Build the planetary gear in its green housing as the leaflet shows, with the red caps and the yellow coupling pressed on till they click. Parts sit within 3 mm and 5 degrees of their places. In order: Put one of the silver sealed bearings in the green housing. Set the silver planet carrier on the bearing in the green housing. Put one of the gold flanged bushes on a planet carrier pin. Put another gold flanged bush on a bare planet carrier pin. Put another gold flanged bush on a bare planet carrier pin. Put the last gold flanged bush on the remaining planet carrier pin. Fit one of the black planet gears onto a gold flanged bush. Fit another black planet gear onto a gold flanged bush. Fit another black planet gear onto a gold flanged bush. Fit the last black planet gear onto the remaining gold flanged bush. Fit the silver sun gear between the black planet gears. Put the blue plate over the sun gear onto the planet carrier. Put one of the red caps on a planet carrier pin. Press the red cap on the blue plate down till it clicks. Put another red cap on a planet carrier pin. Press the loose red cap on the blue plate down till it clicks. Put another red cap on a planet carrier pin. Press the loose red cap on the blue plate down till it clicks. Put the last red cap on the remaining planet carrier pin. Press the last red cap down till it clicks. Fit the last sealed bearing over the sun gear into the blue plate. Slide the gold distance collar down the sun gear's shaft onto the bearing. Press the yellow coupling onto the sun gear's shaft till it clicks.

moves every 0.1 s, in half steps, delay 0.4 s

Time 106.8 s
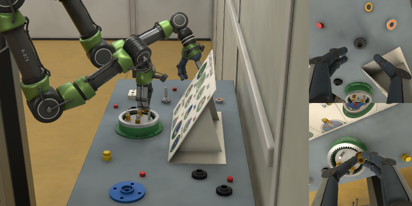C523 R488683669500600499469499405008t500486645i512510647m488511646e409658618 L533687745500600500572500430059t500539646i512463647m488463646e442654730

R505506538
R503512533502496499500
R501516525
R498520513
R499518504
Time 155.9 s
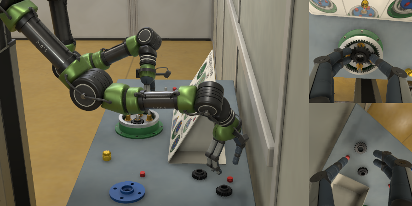C523 R548689572500600500419500441058t500462646i512537647m488537647e451635589 L490689684500600500490500401040t500529645i512472646m488472647e411661717

hold
hold
L498502501
L498506501500498500500
L497510503
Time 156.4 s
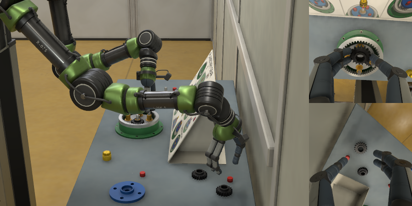C523 R548689572500600500419500441058t500462646i512537647m488537647e451635589 L490690684500600500489500401040t500529645i512472646m488472647e411661717

L497512503500496500500
L497512503
L496512501
L498512501
L498512501
L500512500
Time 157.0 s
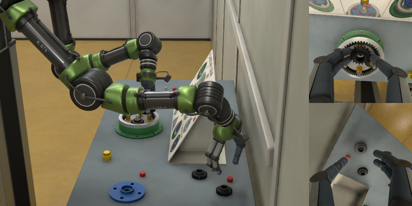C523 R548689572500600500419500441058t500462646i512537647m488537647e451635589 L490692684500600500490500400040t500529645i512472646m488472647e410661717

L500512500
L500512500
L498512501
L496510501
L496510501
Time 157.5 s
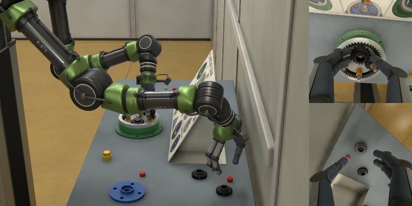C523 R548689572500600500419500441058t500462646i512537647m488537647e451635589 L490695684500600500491500400040t500529645i512472646m488472647e409661718

hold
Lt500490498m500511497
hold
hold
L498500501t500492498i500506499m500508498
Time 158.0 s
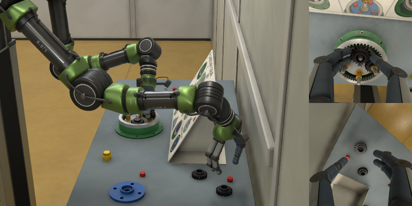C523 R548689572500600500419500441058t500462646i512537647m488537647e451635589 L490698684500600500491500400040t500529645i512472646m488472647e408661718

Lt500497500i500502500m500503500
Lt500501500i500499500m500499500
Lt500502500i500498500m500498500
Lt500503500i500496500m500496500
Lt500504500i500495500m500495500
Lt500505500i500494500m500494500
hold
